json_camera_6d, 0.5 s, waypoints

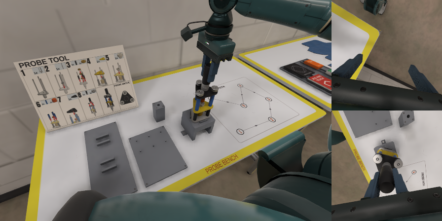R 137 -115 499, 0 70 72, -36 -67 65, 28. L -433 283 270, 0 70 72, -74 49 -47, 110. Base. Head -26 46. Camera 1358, 0 -70 -72
{"right": {"position": [0.137, -0.115, 0.499], "rotation": [-0.934, 0.259, -0.247, -0.358, -0.667, 0.653], "gripper": 0.028}, "left": {"position": [-0.433, 0.283, 0.270], "rotation": [0.678, 0.526, -0.515, -0.735, 0.488, -0.470], "gripper": 0.110}, "base": [0.000, 0.000, 0.000], "head": [-0.450, 0.798]}

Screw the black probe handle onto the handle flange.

{"right": {"position": [0.136, -0.115, 0.498], "rotation": [-1.000, -0.005, 0.000, 0.004, -0.717, 0.697], "gripper": 0.001}, "left": {"position": [-0.433, 0.283, 0.270], "rotation": [0.677, 0.526, -0.515, -0.736, 0.488, -0.469], "gripper": 0.110}, "base": [0.000, 0.000, 0.000], "head": [-0.450, 0.798]}
